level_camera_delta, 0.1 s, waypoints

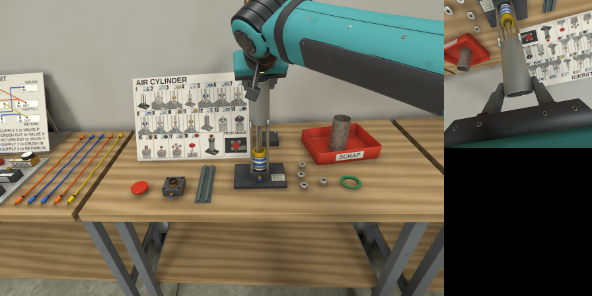R 73 229 617, 5 72 69, -100 0 7, 54. Base. Camera 539, -5 56 83, 100 9 0

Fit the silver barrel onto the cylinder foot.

R500565500501500500495 B500500500
